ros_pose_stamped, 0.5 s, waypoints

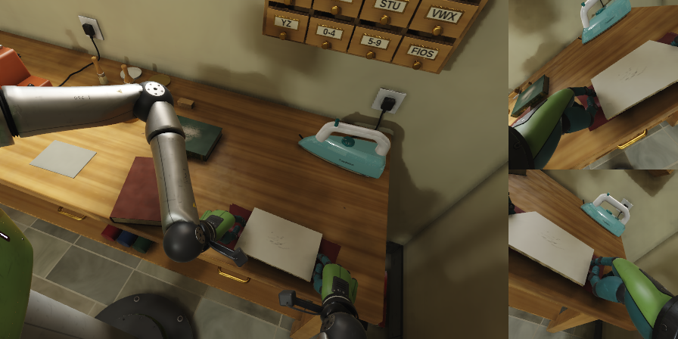R 661 -109 13, 2 16 -99, 67 73 13, 0, tips 33 78 95, 36 110 121, 5 40 64, -10 38 59, -22 38 55. L 473 57 24, 6 -6 -100, -64 -77 0, 0, tips 33 -78 94, 36 -108 122, 6 -40 64, -10 -38 58, -22 -38 54. Camera 416 -225 696, 23 57 -79, 95 -31 6
right_pose: {position: {x: 0.6606, y: -0.1087, z: 0.0130}, orientation: {x: -0.362, y: -0.929, z: -0.079, w: 0.019}}
right_gripper: {position: 0.0000}
right_thumb: {thumb_x: 0.0328, thumb_y: 0.0781, thumb_z: 0.0946}
right_index: {index_x: 0.0358, index_y: 0.1102, index_z: 0.1214}
right_middle: {middle_x: 0.0053, middle_y: 0.0402, middle_z: 0.0639}
right_ring: {ring_x: -0.0100, ring_y: 0.0378, ring_z: 0.0589}
right_little: {little_x: -0.0221, little_y: 0.0376, little_z: 0.0545}
left_pose: {position: {x: 0.4735, y: 0.0572, z: 0.0238}, orientation: {x: 0.939, y: -0.342, z: 0.039, w: 0.015}}
left_gripper: {position: 0.0000}
left_thumb: {thumb_x: 0.0330, thumb_y: -0.0781, thumb_z: 0.0943}
left_index: {index_x: 0.0355, index_y: -0.1075, index_z: 0.1217}
left_middle: {middle_x: 0.0057, middle_y: -0.0401, middle_z: 0.0640}
left_ring: {ring_x: -0.0096, ring_y: -0.0376, ring_z: 0.0583}
left_little: {little_x: -0.0218, little_y: -0.0378, little_z: 0.0542}

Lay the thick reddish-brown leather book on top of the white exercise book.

right_pose: {position: {x: 0.6076, y: -0.0722, z: 0.0578}, orientation: {x: -0.308, y: -0.949, z: -0.069, w: 0.015}}
right_thumb: {thumb_x: 0.0328, thumb_y: 0.0778, thumb_z: 0.0940}
right_index: {index_x: 0.0320, index_y: 0.1093, index_z: 0.1211}
right_middle: {middle_x: 0.0053, middle_y: 0.0395, middle_z: 0.0647}
right_ring: {ring_x: -0.0100, ring_y: 0.0379, ring_z: 0.0589}
right_little: {little_x: -0.0219, little_y: 0.0376, little_z: 0.0549}
left_pose: {position: {x: 0.4699, y: 0.1260, z: 0.0738}, orientation: {x: 0.897, y: -0.440, z: 0.035, w: 0.015}}
left_thumb: {thumb_x: 0.0328, thumb_y: -0.0782, thumb_z: 0.0950}
left_index: {index_x: 0.0295, index_y: -0.1101, index_z: 0.1209}
left_middle: {middle_x: 0.0057, middle_y: -0.0403, middle_z: 0.0643}
left_ring: {ring_x: -0.0097, ring_y: -0.0381, ring_z: 0.0582}
left_little: {little_x: -0.0213, little_y: -0.0380, little_z: 0.0547}
